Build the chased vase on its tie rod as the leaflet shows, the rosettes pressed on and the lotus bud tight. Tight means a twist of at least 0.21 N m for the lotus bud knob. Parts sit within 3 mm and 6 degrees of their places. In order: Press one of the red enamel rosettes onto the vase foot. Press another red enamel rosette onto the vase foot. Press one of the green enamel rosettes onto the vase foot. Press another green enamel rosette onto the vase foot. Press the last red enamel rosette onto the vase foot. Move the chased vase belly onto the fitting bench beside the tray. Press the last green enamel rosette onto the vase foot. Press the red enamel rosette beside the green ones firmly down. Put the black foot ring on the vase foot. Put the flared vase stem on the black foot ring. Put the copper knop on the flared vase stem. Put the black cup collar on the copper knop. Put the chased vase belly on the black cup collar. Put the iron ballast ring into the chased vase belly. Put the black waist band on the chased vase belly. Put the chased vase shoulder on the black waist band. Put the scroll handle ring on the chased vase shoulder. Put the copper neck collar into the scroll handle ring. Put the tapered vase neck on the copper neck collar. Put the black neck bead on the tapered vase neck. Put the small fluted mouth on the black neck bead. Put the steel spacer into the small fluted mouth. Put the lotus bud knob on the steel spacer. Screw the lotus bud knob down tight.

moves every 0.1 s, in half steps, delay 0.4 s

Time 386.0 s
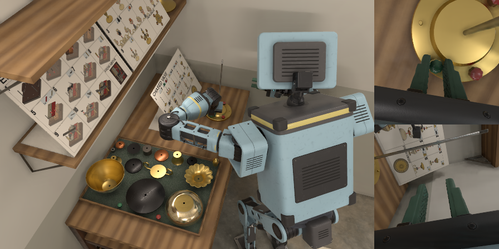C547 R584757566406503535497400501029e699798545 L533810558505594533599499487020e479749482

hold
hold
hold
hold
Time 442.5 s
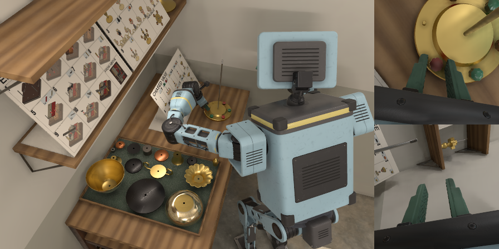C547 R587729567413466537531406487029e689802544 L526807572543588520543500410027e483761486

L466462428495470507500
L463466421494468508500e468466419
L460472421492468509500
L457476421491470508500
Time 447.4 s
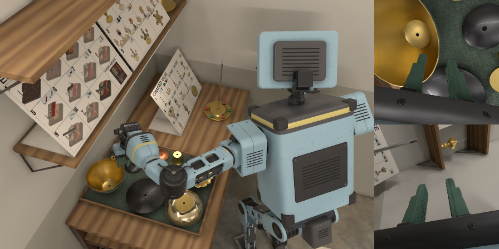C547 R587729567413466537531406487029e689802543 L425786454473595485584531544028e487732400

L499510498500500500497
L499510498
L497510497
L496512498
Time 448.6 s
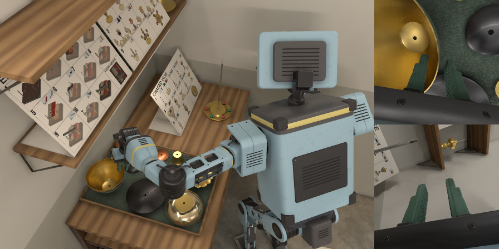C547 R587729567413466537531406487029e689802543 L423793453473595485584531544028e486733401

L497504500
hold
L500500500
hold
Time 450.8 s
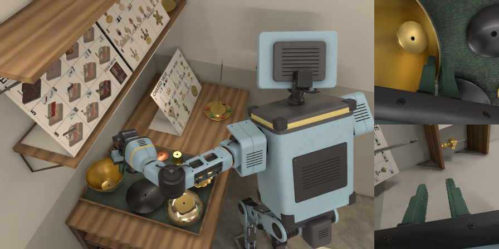C547 R587729567413466537531406487029e689802543 L422795453474596486585529544013e486734401

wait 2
L499504498498500501500
L496508498
L496510498500500503500
L496510498498500504500
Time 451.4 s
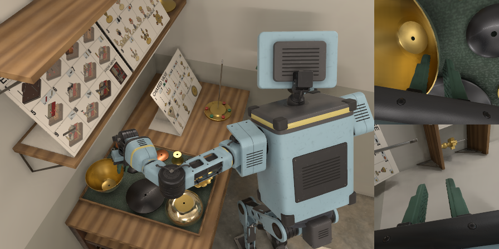C547 R587729567413466537531406487029e689802543 L422795453474595486585530544021e486734401

L497510497
L496510498497500503500
L496510498498500504500
L496510498
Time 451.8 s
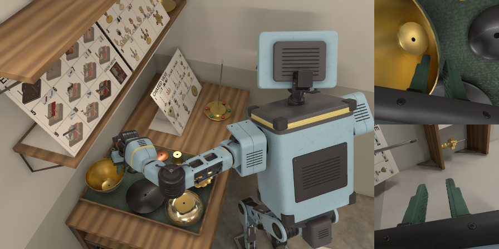C547 R587729567413466537531406487029e689802543 L422797452472595485584532544021e485733401

L496510498500500503500
L496510498497500503500
L496510498
L496512498498500501500
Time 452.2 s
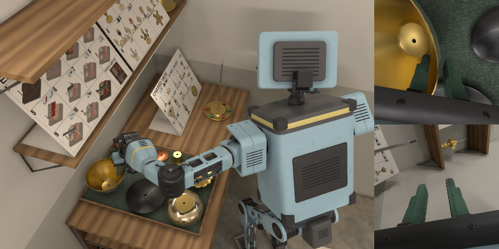C547 R587729567413466537531406487029e689802543 L421800452470594484583534544021e485733402

L496512498500500503500
L496510498500500503500
hold
hold
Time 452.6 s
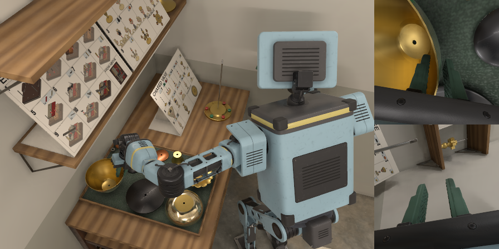C547 R587729567413466537531406487029e689802543 L420802451469593482583536543021e485734403

hold
L500500500500500500479
hold
hold
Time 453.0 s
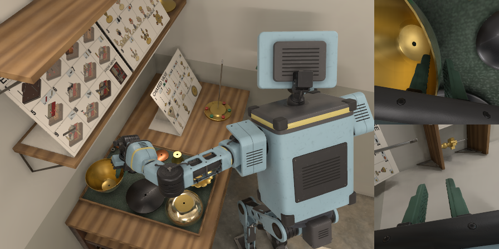C547 R587729567413466537531406487029e689802543 L419803451467593482582537543021e485734403

hold
L501504502
hold
hold
L501500502
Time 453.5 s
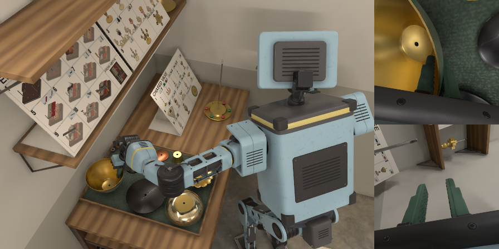C547 R587729567413466537531406487029e689802543 L419803451466592481582539543008e485734403

L501498502
L501492502
L501486502
L500480500
L500478500
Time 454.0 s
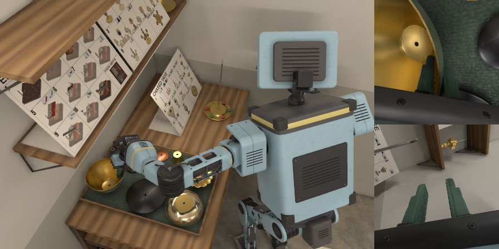C547 R587729567413466537531406487029e689802543 L419803451467592482582538543008e485734403

L500478497498500504500
L501478492
L502482490
L504486489
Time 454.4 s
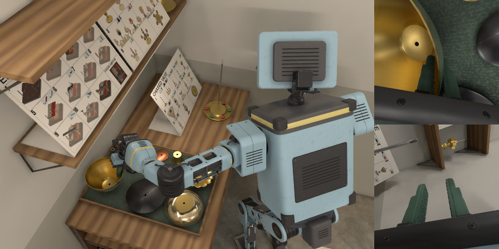C547 R587729567413466537531406487029e689802543 L419800451468593482583536543008e485733402

L502490490
L500492494
L500494497
hold
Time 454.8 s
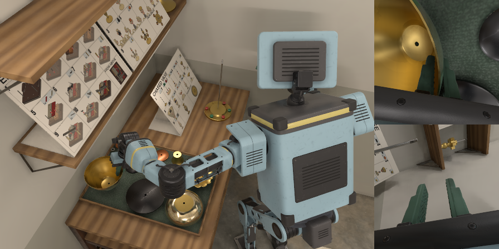C547 R587729567413466537531406487029e689802543 L420796449467593482582537543008e486732400

hold
hold
L499498490
L500498479498500504500
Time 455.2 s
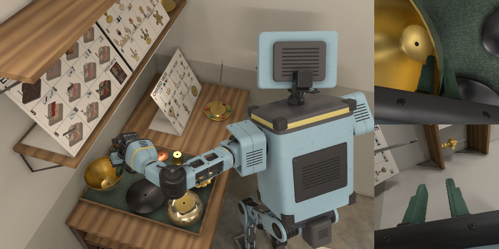C547 R587729567413466537531406487029e689802543 L420796448467593482582537543008e487732400

L500496463e516500478
L499496453498500504500
L498496443498500504500
L500496436495500504500
L500496433
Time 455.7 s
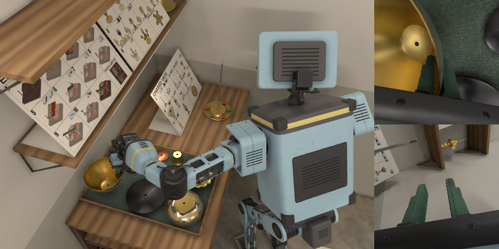C547 R587729567413466537531406487029e689802543 L419796445466592482582538543008e489732397

L500498433498500504500
L500500431e533498468
L502504429
L500506433
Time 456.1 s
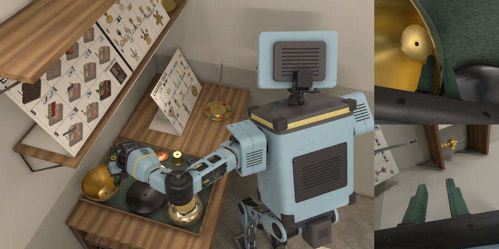C547 R587729567413466536531406487029e689802543 L419795432465592480581540542008e495729391

L501508441
L500514457
L497522476
L496524490
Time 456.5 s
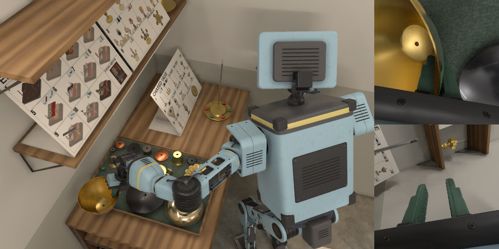C547 R587729567413466536531406487029e689802543 L419797417464591481581541542008e502729384

L499520496
L500510497
hold
hold
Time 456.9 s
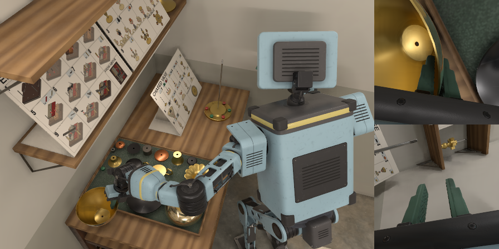C547 R587729567413466536531406487029e689802543 L419801409464591480581541542008e503729383

hold
L500498500
L500500500
L500502500e499508498
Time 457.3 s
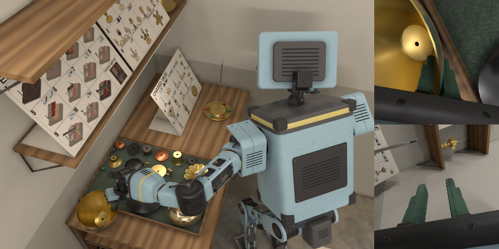C547 R587729567413466537531406487029e689802543 L419804409464591480581541542008e503729383

hold
L500500500
L500502500
L500502500
L500500500
L500502500
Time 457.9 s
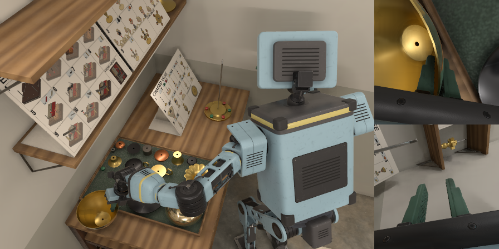C547 R587728567413466537531406487029e689802543 L419804409464591480581541542008e503731383

L500504500
L500498500
hold
hold
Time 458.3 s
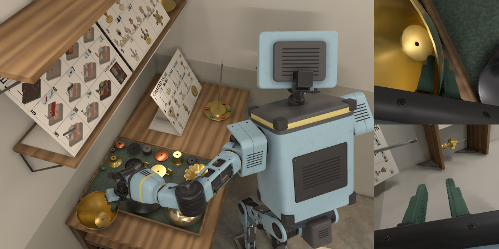C547 R587729567413466537531406487029e689802543 L419805409464591480581541542008e502731383

hold
hold
hold
L500500500500500500518
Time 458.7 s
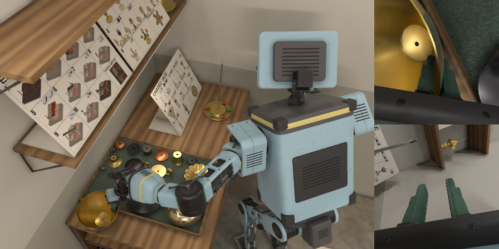C547 R587729567413466537531406487029e689802543 L419805409464591480581541542008e502731383

hold
L500502500
hold
L501498502
L505488503
L508476503
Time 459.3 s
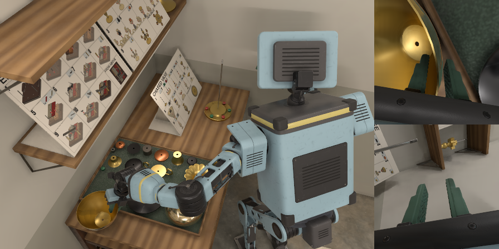C547 R587729567413466537531406487029e689802543 L419805409464591481581541542026e502731383

L514462507
L521450508
L525436510
L525432513e520484490
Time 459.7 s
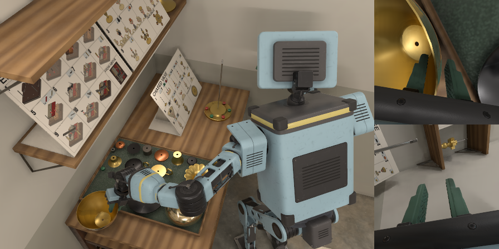C547 R587729567413466537531406487029e689802543 L419803409464591480581541542026e503730383

L520450520506494498500
L511472528510486496500
L502486536514482495500
L497492542517480495500
